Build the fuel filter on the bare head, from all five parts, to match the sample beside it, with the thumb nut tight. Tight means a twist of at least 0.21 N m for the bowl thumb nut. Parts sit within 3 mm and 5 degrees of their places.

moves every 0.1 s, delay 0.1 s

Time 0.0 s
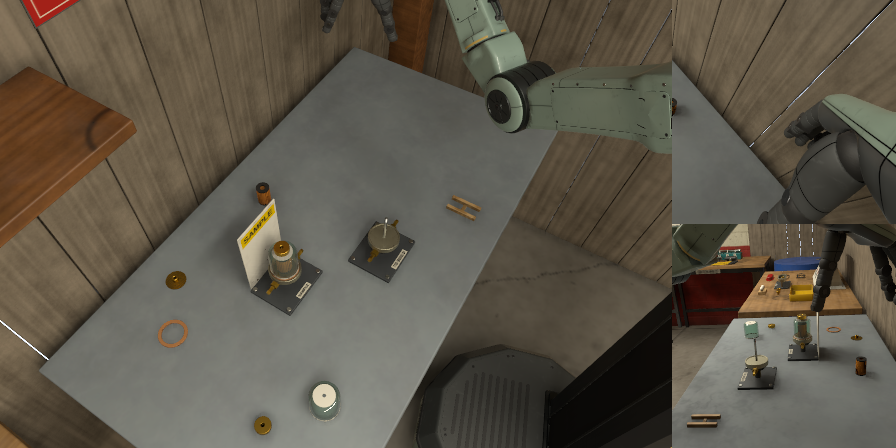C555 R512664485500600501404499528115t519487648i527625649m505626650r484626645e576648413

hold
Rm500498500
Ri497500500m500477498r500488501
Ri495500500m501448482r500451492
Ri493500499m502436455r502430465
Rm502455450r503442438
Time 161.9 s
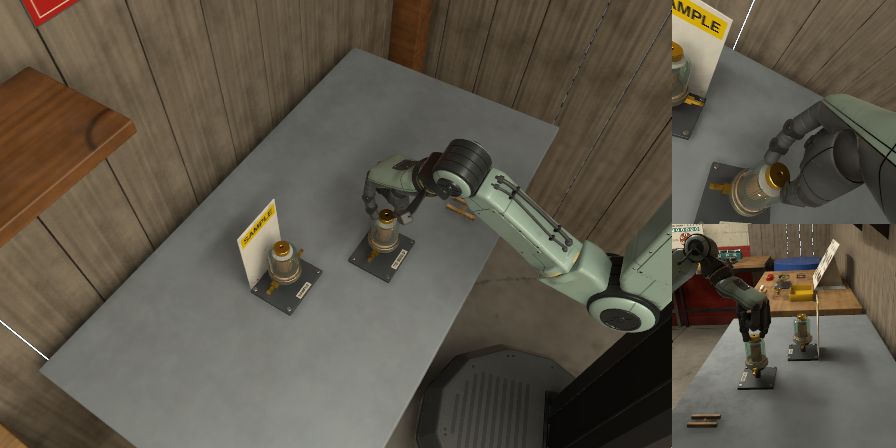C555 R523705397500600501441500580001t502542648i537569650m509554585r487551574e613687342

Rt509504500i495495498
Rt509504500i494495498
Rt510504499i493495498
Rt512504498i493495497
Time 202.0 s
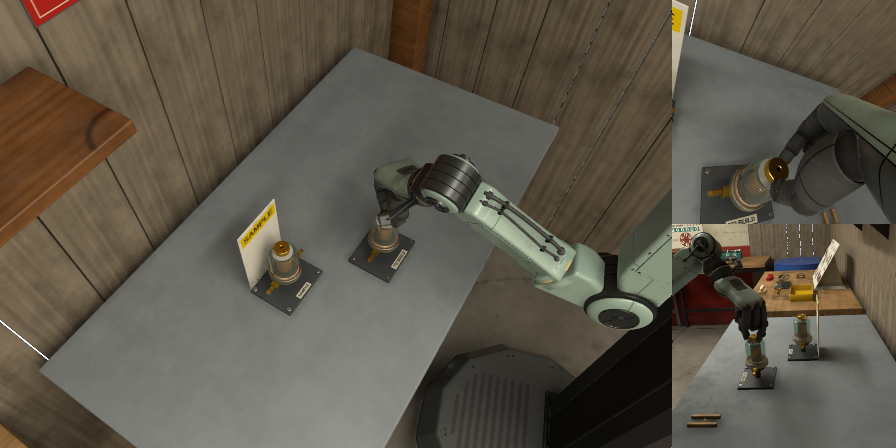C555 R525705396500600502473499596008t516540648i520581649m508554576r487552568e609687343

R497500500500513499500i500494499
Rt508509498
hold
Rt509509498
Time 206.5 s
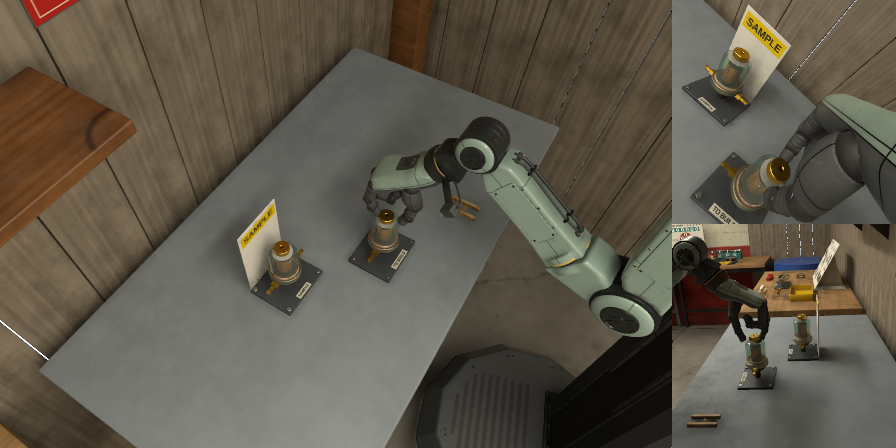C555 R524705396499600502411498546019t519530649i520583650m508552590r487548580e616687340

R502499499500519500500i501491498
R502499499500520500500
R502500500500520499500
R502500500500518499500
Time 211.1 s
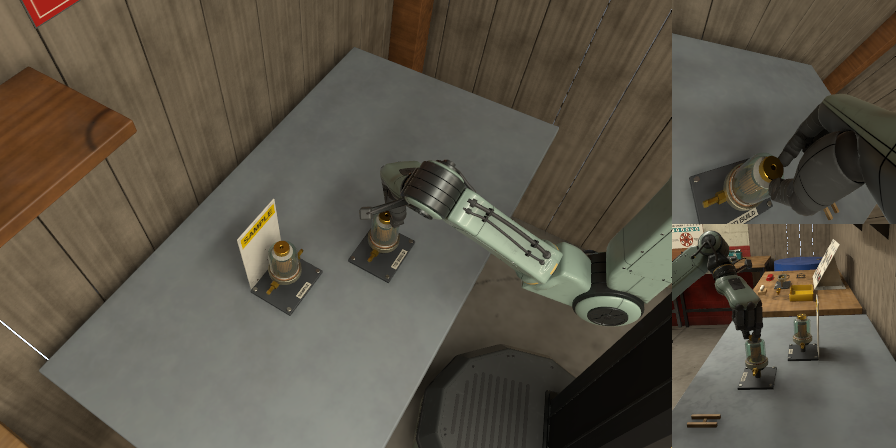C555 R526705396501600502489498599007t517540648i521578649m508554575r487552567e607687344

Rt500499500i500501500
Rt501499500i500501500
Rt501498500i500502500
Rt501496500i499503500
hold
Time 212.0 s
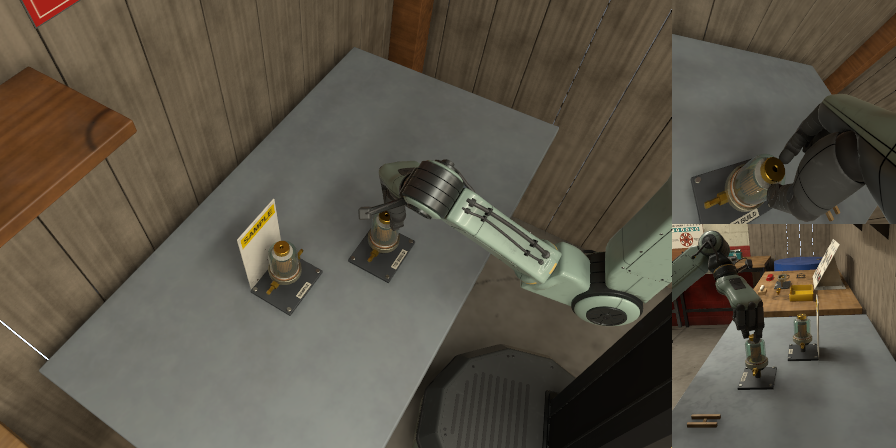C555 R526705396501600502489498599017t518532648i520582649m508553579r487550571e606687344

Rm500498505r500499506
Rm500500503r500500504
Rm500500503
Rt500497500i499502500
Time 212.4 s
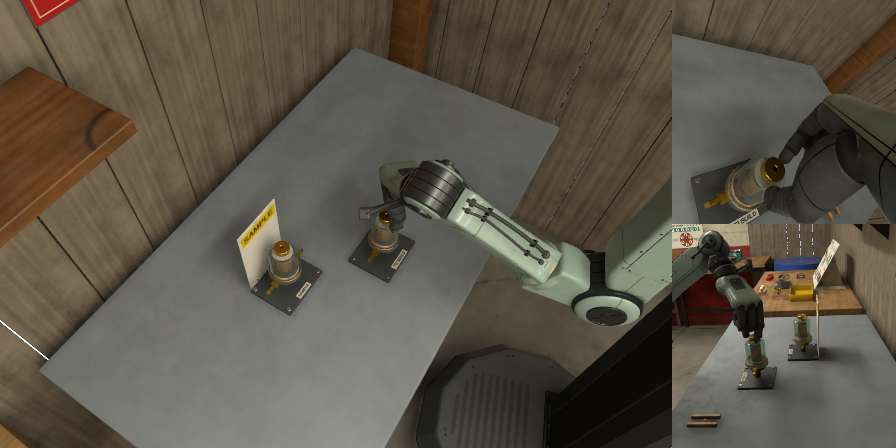C555 R526705396501600502489498599017t519530648i520583650m508551586r487548579e606687344

R499500500500498500500t500495500i499504500m500501502
R497499501499495500500
R495499501499492500500m500501501
R495499501499490500500
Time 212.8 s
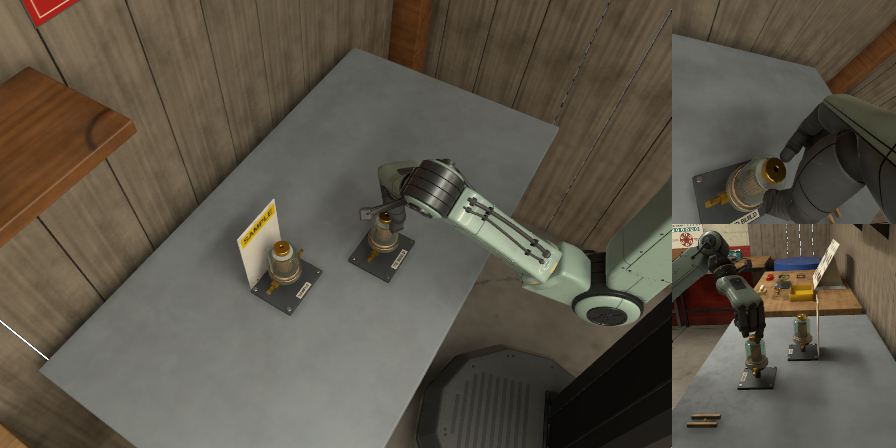C555 R525705396501600501484499599024t519526648i520586650m508552589r487548579e607687344

R496500501500487501500
R498500500500485501500
R500500499500484500500
R500500500500484500500
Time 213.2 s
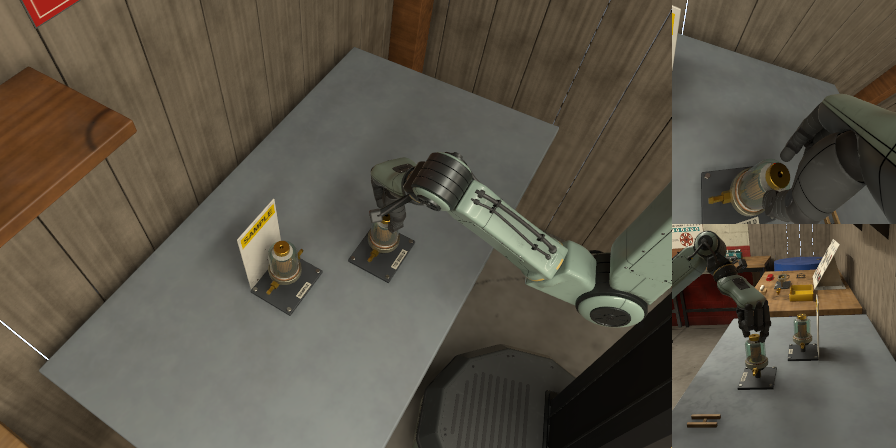C555 R523705396501600501464500593025t519526648i520587650m508552589r487548579e610687343

R500500500500484501500
R500500500500484501500
R500500500500484500500
R500500500500484500500
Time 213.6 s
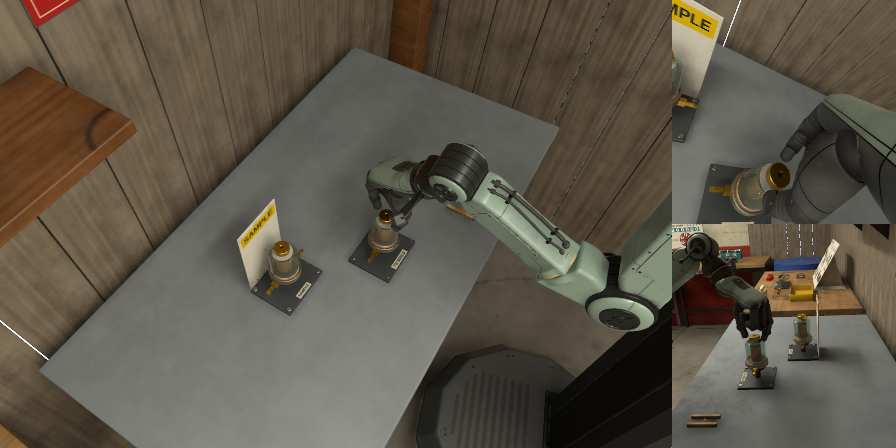C555 R523705396501600501441499581025t519526648i520587650m508552589r487548579e613687342

R500500500499484501500
R500500501499484500500
R500499501500484500500
R499499500500484501500
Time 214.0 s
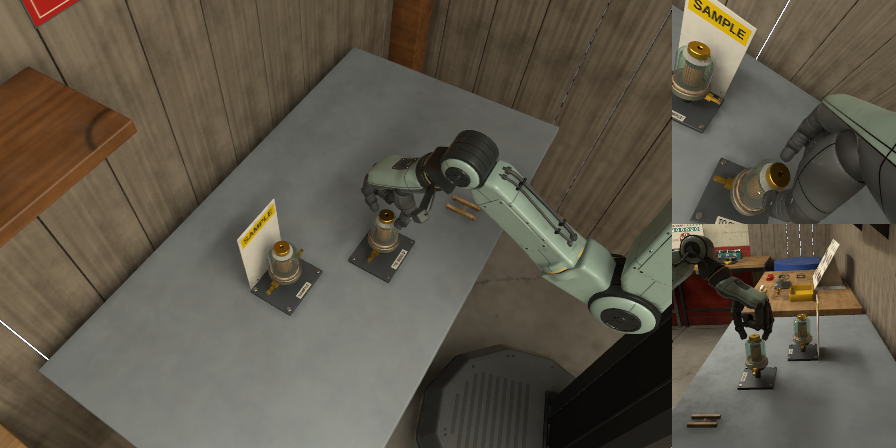C555 R523705397501600501423500564025t519526648i520587650m508552589r487548579e614687341

R500500500500484500500
R500501500500484500500
R500501500500486500500
R500500500500487500500
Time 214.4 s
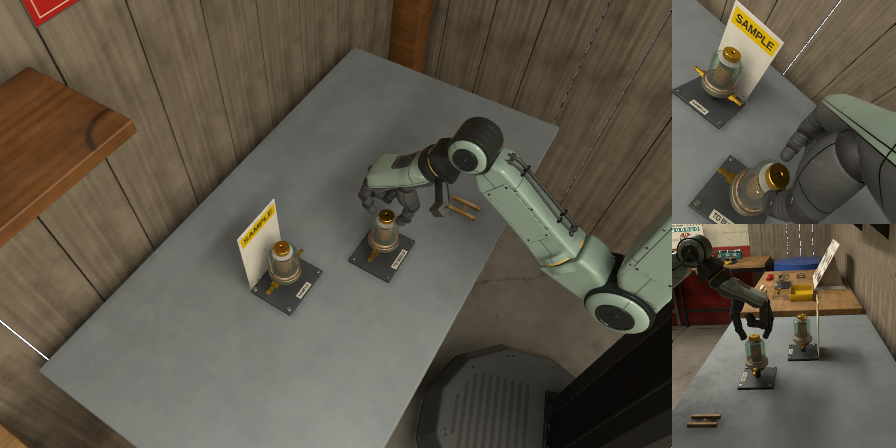C555 R523705397500600501410500543025t519526648i520587650m508552589r487548579e613687342

R500500500500489500500
R500500500500492500500
R500500500499496500500
hold
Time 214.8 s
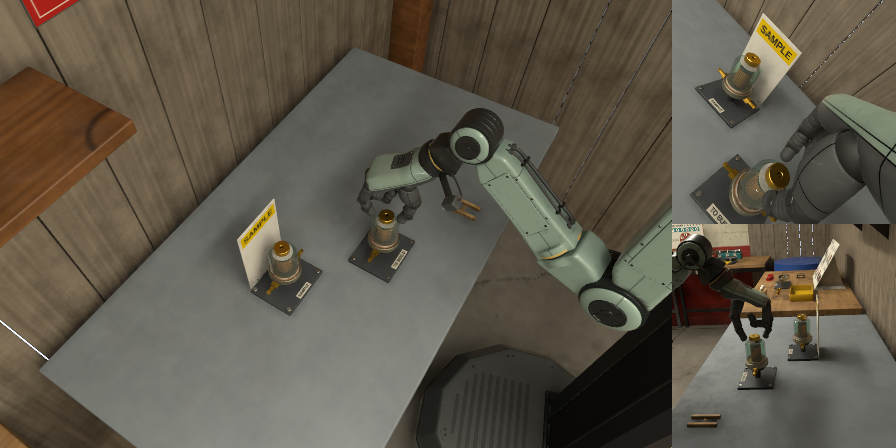C555 R523705397500600501404499529025t519526648i520587650m508552589r487548579e611687343

R500500500500500500500
hold
Ri500501500
Rt500504500i500497500
hold
Ri500496500
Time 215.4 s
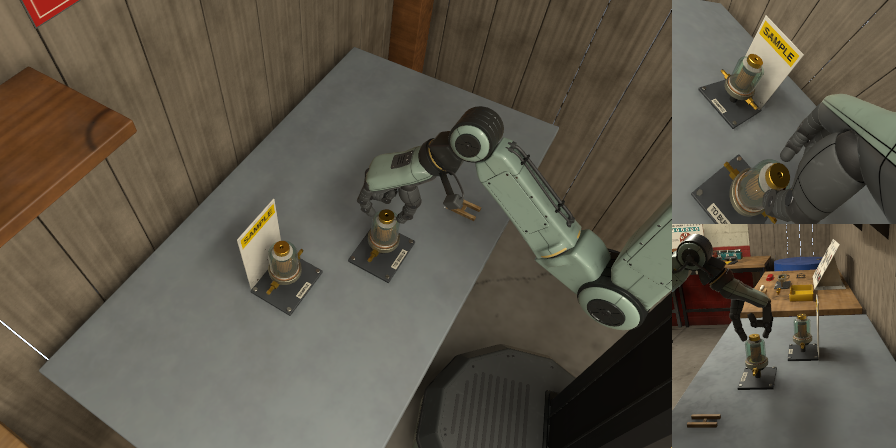C555 R523705397500600501404500529021t519528648i520585650m508552589r487548579e611687343

Rt500503500i500496500
hold
Rt500503500i500496500
Rt500503500i500496500
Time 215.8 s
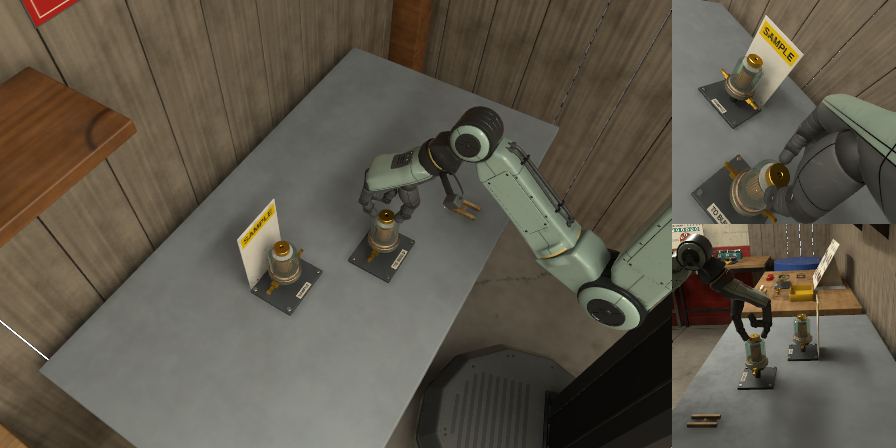C555 R523705397500600501404500529016t519531648i520581650m508552589r487548579e611687343

hold
Rt500498500i500496500
Ri500496500
Rt500501500i500499500
Rt501515497i502488496m500500498r500500498
Rt503525493i504478492m500500496r500500496
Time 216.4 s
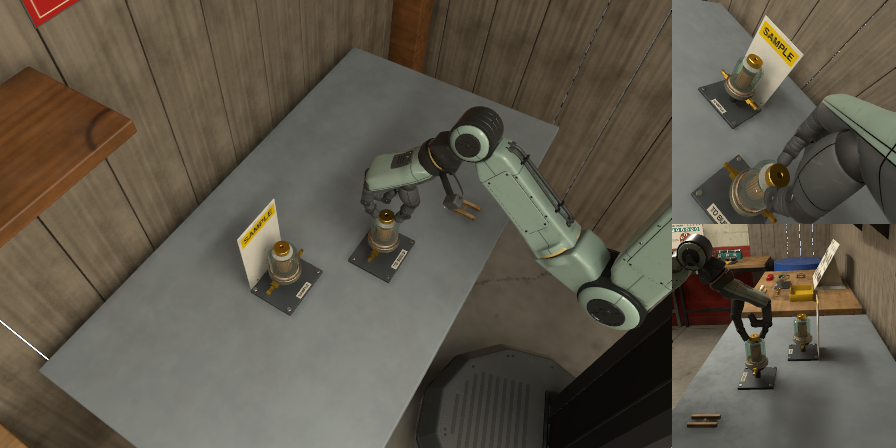C555 R522705397500600501404500529014t519531648i521577650m508552589r487548579e611687343

Rt503527492i504475491
Rt503527492i504475491m500500496r500500497
Rt503527491i504474490m500500496r500500497
Rt504528491m500500496r500500497
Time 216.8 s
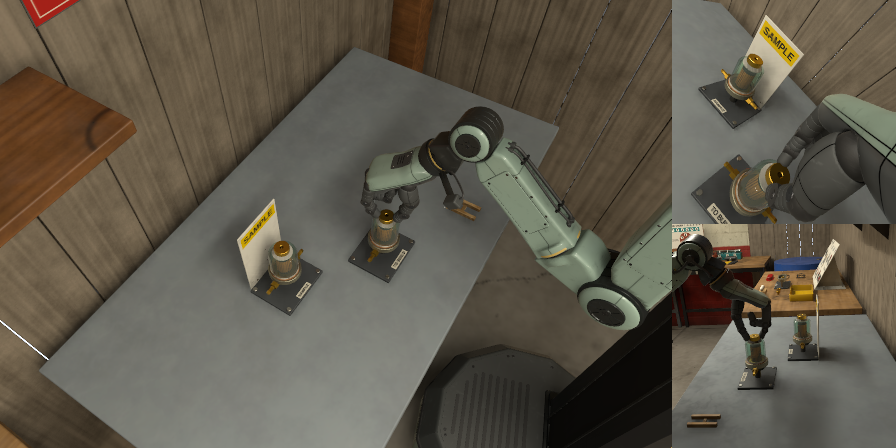C555 R523705397500600501404500529011t519534648i521576649m508552584r487549575e611687343

Ri505473490m500500496r500501497
Rt504529490i505472489m500500496r500501497
R500500500500501500500t504530490m500500496r500501497
R500500500500503500500m500501497r500501497
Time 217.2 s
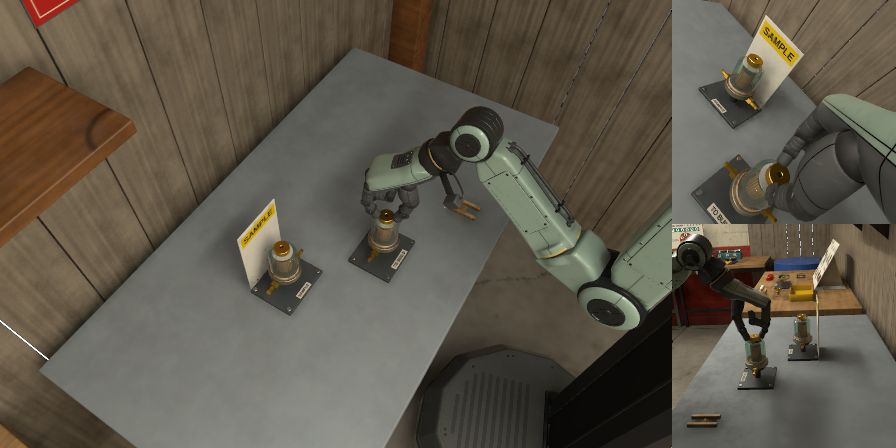C555 R523705397500600501404500529011t519534648i521576649m508553579r487550571e611687343

R500500500500505500500
R500500500500505500500
R500500500500505500500t505530489m500501499r500501499
R500500501500505500500
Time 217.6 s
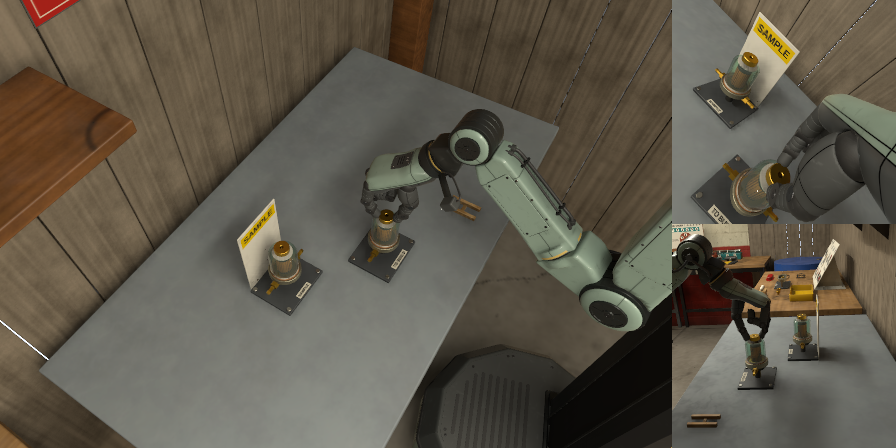C555 R523705396500600501406500535011t518534648i521576649m508554577r487550568e612687342

R500500500500505500500
R500500500500505500500
R500500501500504500500
R501500501500505500500
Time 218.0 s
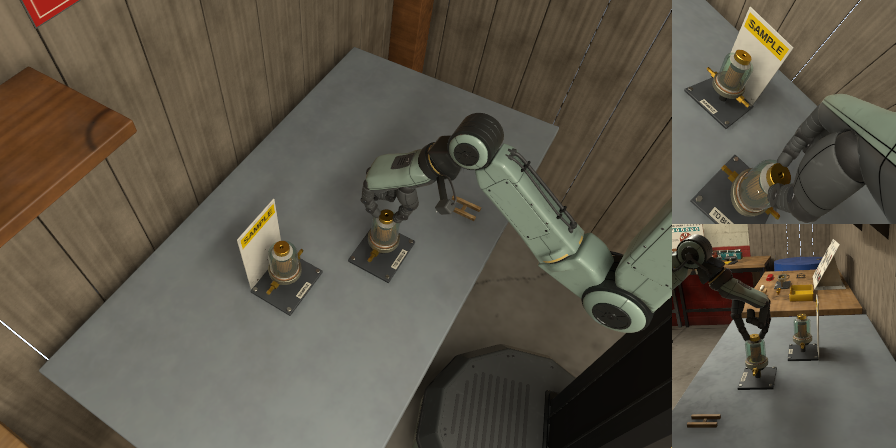C555 R523705396500600500409500541012t516534648i521576649m509554576r487551568e613687342

R501500501500505500500t509530489
R500500501500505500500
R500500501501504500500
R500500501500503500500
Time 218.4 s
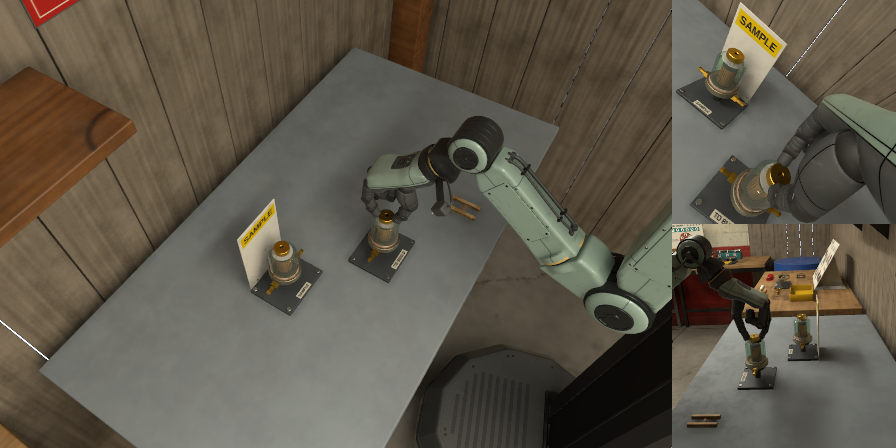C555 R523705396500600501412500547012t517534648i521575649m509554576r487551568e613687341

R500500501500502500500
R500500501500502500500
R500500500500502500500
R500500500500502500500
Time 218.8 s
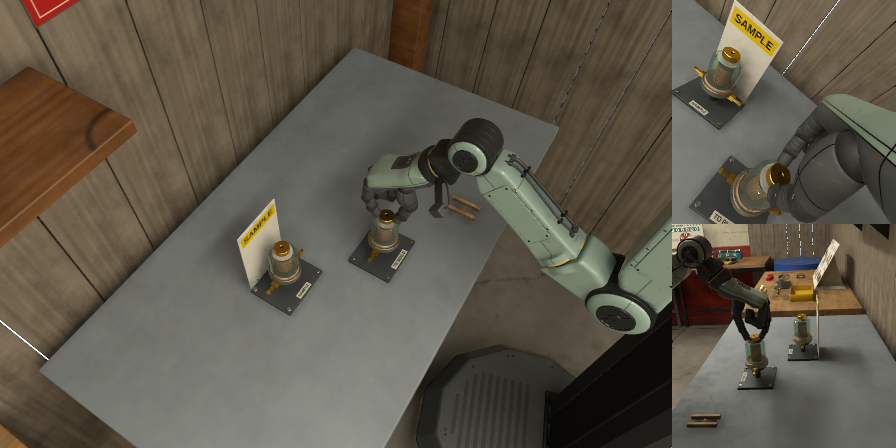C555 R523705396500600501413499549012t517534648i521576649m509554576r487551568e614687341

R500500501500502500500
R500500501500502500500
R500500500500503500500t510531490i505473490
hold
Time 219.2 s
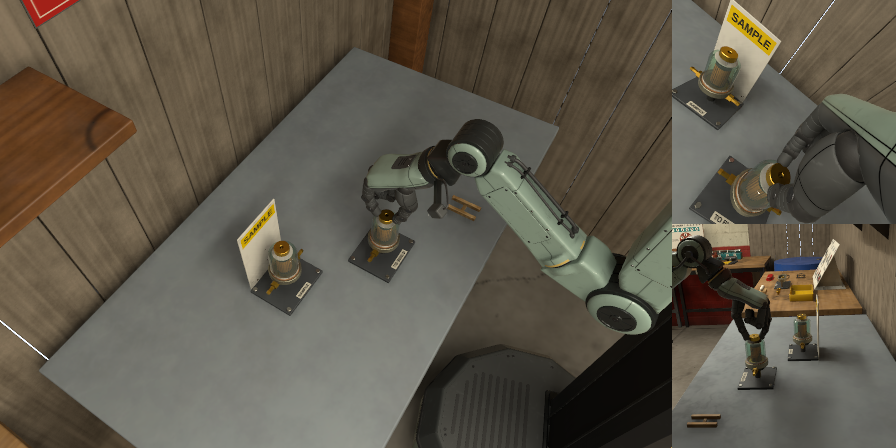C555 R523705396500600501414499551012t517534648i521576649m509554576r487551568e614687341

R500500500500502499500
R500500500500502499500
R499500500500503500500
R499500500500504500500
